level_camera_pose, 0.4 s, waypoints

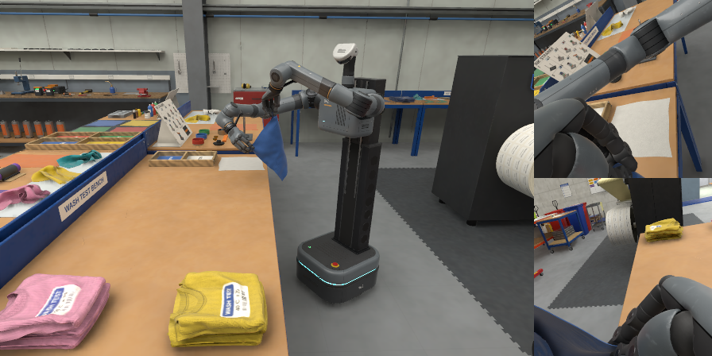R -74 418 1559, 74 66 -8, -10 0 -99, 0, tips 16 43 124, 24 51 125, 6 50 125, -13 48 121. L 38 256 1584, 14 99 10, 57 1 -82, 0, tips 15 -47 120, 24 -55 124, 6 -56 124, -13 -51 121. Base. Camera 606, 0 35 94, 100 -1 0
R481605640574566492490500401000t500500500i500500500m500500500r500500500 L509564646514599510557501418000t500500500i500500500m500500500r500500500 B500500500

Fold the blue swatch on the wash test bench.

R472598642559581495491500400000t506535482i498477489m500488493 L509567647513599510550502413000t506477488i499516492m500510496
